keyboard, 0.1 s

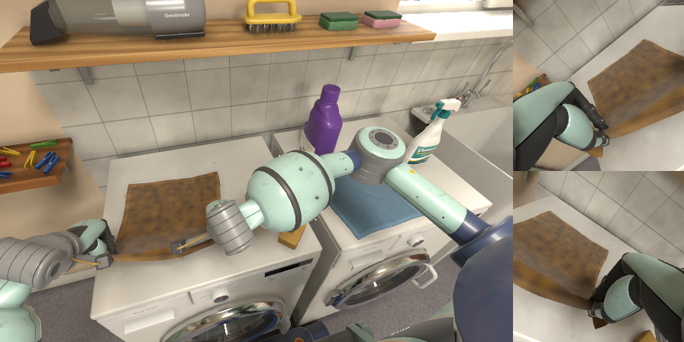R -65 519 304, -1 100 0, -22 -1 98, 0, tips 16 39 125, 21 53 126, 7 51 126, -12 47 122. L -295 520 251, 0 100 0, 23 0 -97, 0, tips 16 -39 125, 22 -54 127, 1 -50 125, -12 -47 122. Camera 652, 3 71 71, 100 -4 0

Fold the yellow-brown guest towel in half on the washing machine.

R> d1 r8 s2 L> d1 r8 s2
